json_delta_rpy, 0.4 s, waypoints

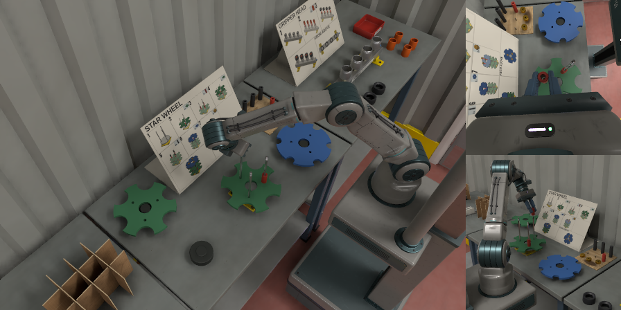R 507 290 240, 3 -59 -81, -100 -5 0, 19. Base. Camera -12 969 1308, 38 -47 -80, -76 -65 1

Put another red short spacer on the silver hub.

{"arm": {"position": {"x": 0.1, "y": -0.8, "z": -98.2}, "grip": 0.00}}
